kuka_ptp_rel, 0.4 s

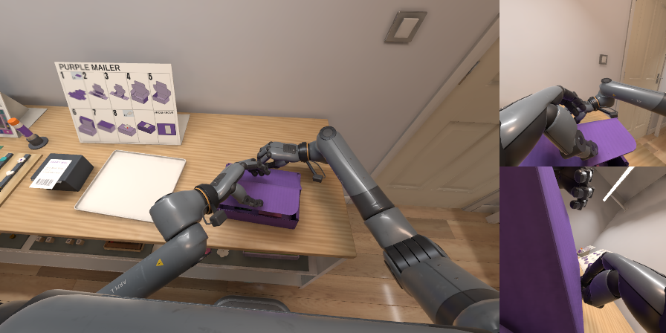R joints 27 21 -22 76 98 -66 -78, 564 -5 883, 4 57 -82, 6 82 57, 0, tips 16 45 122, 24 52 124, 6 50 124, -13 51 121. L joints -14 38 -42 140 0 -34 64, 402 -1 1014, 16 -73 -67, -95 8 -32, 62, tips 17 -7 124, 27 -86 124, 6 -86 125, -16 -86 121. Torso joints 733. Base. Camera 123 5 1479, 59 5 -81, 8 -100 0

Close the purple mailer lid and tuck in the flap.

R: PTP_REL {A1 0.03, A2 -0.01, A3 0.01, A4 -0.06, A5 0.02, A6 -0.01, A7 -0.02}
R: SET_thumb({thumb_x 0.7, thumb_y 3.8, thumb_z -3.8})
R: SET_index({index_x 0.0, index_y -2.2, index_z -1.5})
R: SET_middle({middle_x 0.0, middle_y -1.0, middle_z -0.3})
L: PTP_REL {A1 -1.85, A2 -1.12, A3 0.04, A4 -2.04, A5 -2.65, A6 4.88, A7 -1.65}
L: GRIP(61.5)
